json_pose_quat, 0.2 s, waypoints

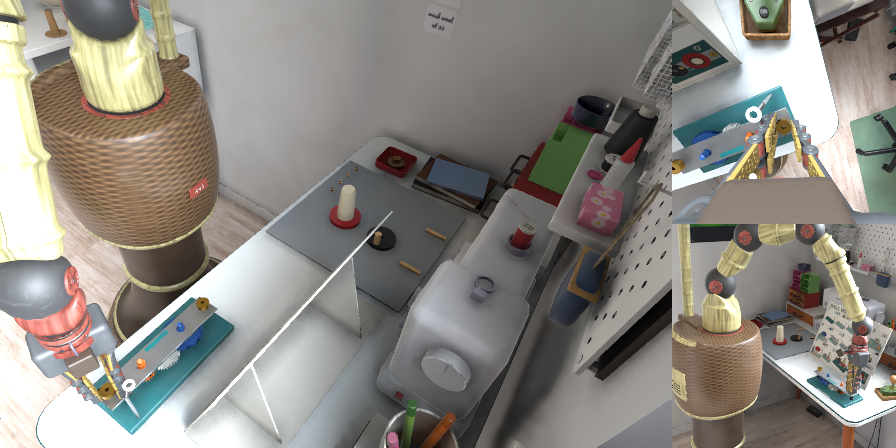R 397 -446 830, 0 0 -100, -40 -92 0, 22. Base. Camera 820 -559 1542, -29 64 -71, 87 48 8
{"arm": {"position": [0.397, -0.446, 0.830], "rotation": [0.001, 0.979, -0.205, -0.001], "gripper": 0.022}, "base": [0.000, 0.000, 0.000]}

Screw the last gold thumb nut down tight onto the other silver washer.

{"arm": {"position": [0.398, -0.446, 0.830], "rotation": [0.001, 0.989, -0.145, 0.002], "gripper": 0.037}}
